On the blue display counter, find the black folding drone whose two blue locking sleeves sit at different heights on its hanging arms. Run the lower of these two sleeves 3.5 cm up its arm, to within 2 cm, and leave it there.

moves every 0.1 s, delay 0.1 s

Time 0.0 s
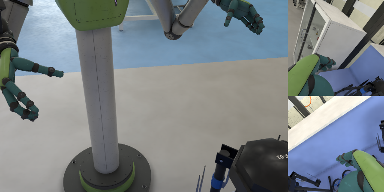C535 R445590379589543485474522406096t515488623i521606624m504606625r487607622l472604602e370625457 L583588475494545411400492503096t515512623i521394624m504394625r487393622l472396602e535630568

hold
R506503500t500503501i500498501m500499500r500498500l500499501
R516508500499500502500t500508502i500496501m500498500r500496500l500497502
R528514500499500503500t500504501m500495500r500496500
R539520501498499504500t500510502i500494501m500495500r500494500l500496502
R544523501498499505500t500501500i500497500m500498500r500498500l500499501
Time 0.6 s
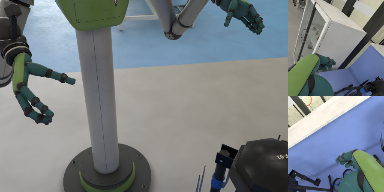C535 R457596380587546485474519405091t515495625i521600626m504602625r488601622l472601604e377627457 L583588475494545411400492503096t515512623i521394624m504394625r487393622l472396602e535630568

R546524501498499505500t500501500i500499500m500499500r500496500l500497502
R546524500498500505500t500508501i500496501m500497500r500496500l500496502
R545524500498500505500t500500499i500498500r500498500l500498501
R546525501498499505500t500501499i500497500m500495500r500495500l501497501
R545524500498499504500t500499499i500498499m500495500r500495500l501496502
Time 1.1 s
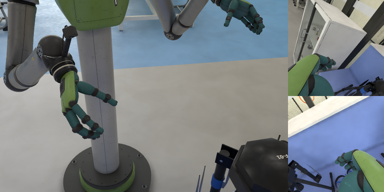C535 R482609380583554485474513404082t515499625i521596626m504598625r488596622l472596606e394630456 L583588475494545411400492503096t515512623i521394624m504394625r487393622l472396602e535630568

R545524500498500505500t500503500i500497500m500495500r500495500l500495502e526500497
R545525500498500505500t500504500i500496500m500495500r500495500l500497501e519494489
R544525500498499505500t500504500i500496500m500495500r500496500l500497501e515490483
R545525499498499505500t500504500m500495500r500497500e514486478
R544525499498499504500t500503500i500496500e515482474
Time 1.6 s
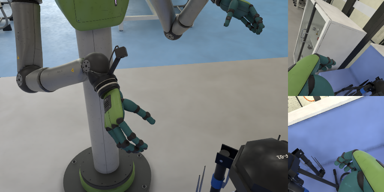C535 R504622380578560484474507404072t515503625i521590626m504590625r488589622l473590609e404628452 L583588475494545411400492503096t515512623i521394624m504394625r487393622l472396602e535630568

R544527498498500504500t500508500m500498500e523484481
R539526497498500504500t501518499i500491500m500495500e530490493
R536524497498499504500t500502500i500499500m500499500e532493500
R527520497499499504500t500494500i500502500e527494501
R520515498499500503500t499490500m500502500e521495501
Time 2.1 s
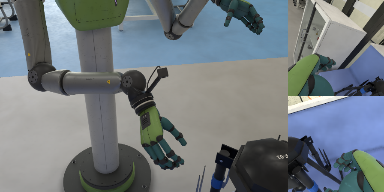C535 R526635378573566482475501403056t516514625i521585626m504586625r488588622l473590609e418621445 L583588475494545411400492503096t515512623i521394624m504394625r487393622l472396602e535630568

R512510498
hold
R501501500
hold
hold
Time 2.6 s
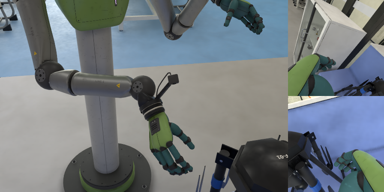C535 R530639378572567481475500403066t515506624i521587626m504587625r488588622l473590609e424620445 L583588475494545411400492503096t515512623i521394624m504394625r487393622l472396602e535630568

R504504499
R513510497
R522517495
R528522494t500501500i500501500m500499500l500499500e528484496
R530524494t500504500i500496500m500496500r500496500l500496500e530477490
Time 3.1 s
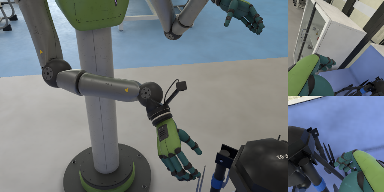C535 R539646376572567482475500403066t515506624i521588626m504587625r488588622l473589609e432616445 L583588475494545411400492503096t515512623i521394624m504394625r487393622l472396602e535630568

R527523493r500495500e531474491
R521519494t500509500i500491500m500491500r500490500l500495500e529476495
R515514496t500505500i500496500m500495500r500495500l500494500e523480498
R509509497t500509500i500492500m500491500r500492500l500490500e517485499
R506505498t500510500i500489500m500488500r500489500l500488500e512490500
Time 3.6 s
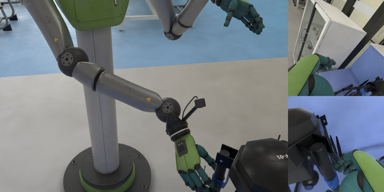C535 R550655373572567481475500403048t515515624i521579626m504578625r488579622l473579609e446604442 L583588475494545411400492503096t515512623i521394624m504394625r487393622l472396602e535630568

R503503499t500510500i500488500m500488500r500488500l500488500e507493500
R502501500t500510500i500491500m500493500r500489500l500495500e504495499
R501501500t500503500i500493500m500500499r500495500l500495500
Rt500500499i500497499m500498499r500495500l500495500
Rt500506498i500494498m500496499
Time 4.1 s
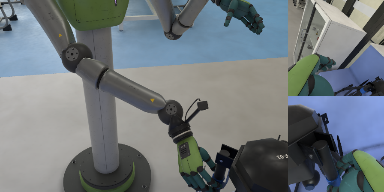C535 R550656373572567481475500403029t515525625i521568626m504569625r488565622l472567609e448602442 L583588475494545411400492503096t515512623i521394624m504394625r487393622l472396602e535630568

Rt501513497i500491498m500494499
Rt501516496i499490497m500494498
R500498501i499490497
R500495501t501516496i499489497m500492498r500498500l500498500
R500491500t502515496e495496492
R500487500e493493488
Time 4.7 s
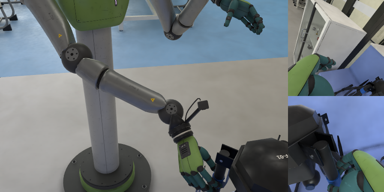C535 R551655373572567481475500403026t515527624i521568626m504568625r488561622l472563609e448602442 L583588475494545411400492503096t515512623i521394624m504394625r487393622l472396602e535630568

R500485500e492493488
R500485500e493494489
R500487500e495494491
R500491500e497495494
R500495500e498496496
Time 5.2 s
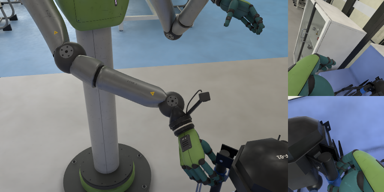C535 R550648373572567481475499403026t515526624i521567626m504568626r488560622l472562609e444598436 L583588475494545411400492503096t515512623i521394624m504394625r487393622l472396602e535630568

hold
hold
R500499501t502515496m501493498
Rt501507499i500495499m500497499
R500499501t500499500i500501500m499500500
R499498501m500501500r500501500l500501500e497496495
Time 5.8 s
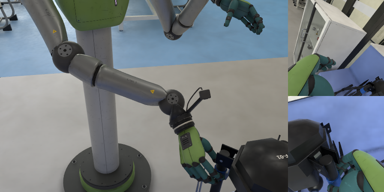C535 R550647373572567481475499403027t515526624i521567626m504568626r488560622l472562609e444598435 L583588475494545411400492503096t515512623i521394624m504394625r487393622l472396602e535630568

R496496501i500499500m500499500e493495491
R490491502i500499500m501500500r500501500e484498488
R484485504t500499500r500501500l500501500
R475476506t500494500i500506499m500506500r500508500l500508500
R468470508t500488500i500512499m500511499r500515500l499518500
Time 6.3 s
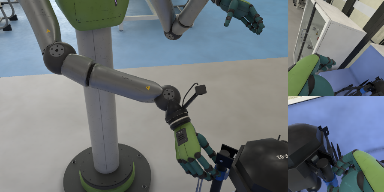C535 R546643374572567481475500403029t515525624i521569626m504569626r488561622l472563609e437597430 L583588475494545411400492503096t515512623i521394624m504394625r487393622l472396602e535630568

R466469508t500484500i500516499m500515499r500519500l500523500e457495481
R469471507t500483500i500516500m500516500r500522500l500518499e463493484
R476477505t500482500i500516500m500517500r500517501l501514497e472494489
R484485503t501485500i500517500m500518500r500517499l501512496
R493493502t501485499m500516500r500514499l501512495
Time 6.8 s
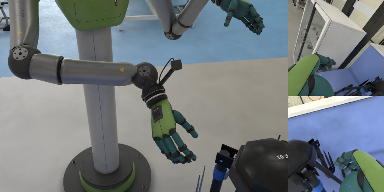C535 R530628378572567481475500403073t515503624i521591626m504591626r488589622l472590608e417595421 L583588475494545411400492503096t515512623i521394624m504394625r487393622l472396602e535630568

Ri500506499r500511499l500509495
R500500500t500495499i500503499r500507500l499506497
Ri500503499r500505500
hold
hold
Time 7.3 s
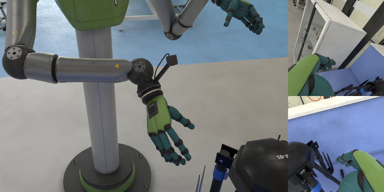C535 R528626379572567481475500403096t515488623i521604625m504606626r488606622l472603603e415594421 L583588475494545411400492503096t515512623i521394624m504394625r487393622l472396602e535630568

hold
hold
hold
hold
hold
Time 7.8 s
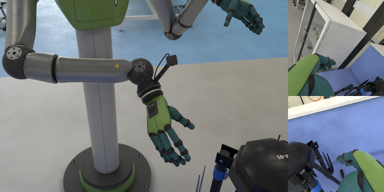C535 R528626378572567481475500403096t515488623i521606624m504606626r487607622l472604602e415594421 L583588475494545411400492503096t515512623i521394624m504394625r487393622l472396602e535630568

hold
hold
hold
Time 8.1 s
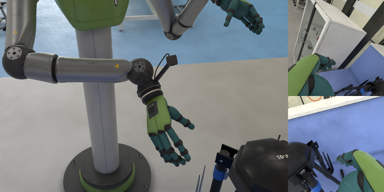C535 R528626378572567481475500403096t515488623i521606624m504606626r487607622l472604602e415594421 L583588475494545411400492503096t515512623i521394624m504394625r487393622l472396602e535630568

hold
hold
hold
hold
hold
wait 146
done
